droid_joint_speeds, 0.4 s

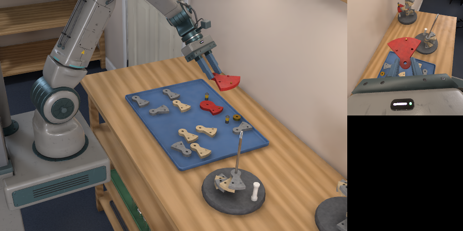R joints -5 25 15 107 -60 64 -57, 580 -8 275, 26 -66 -71, -93 -37 0, 31. Torso joints 554. Base. Camera -186 -1152 1024, 40 73 -56, 89 -46 3

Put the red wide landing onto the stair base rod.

[0.32, -0.21, -0.17, 0.23, -0.06, -0.30, -0.20, 0.81, 0.000, 0.000, 0.000, 0.000]
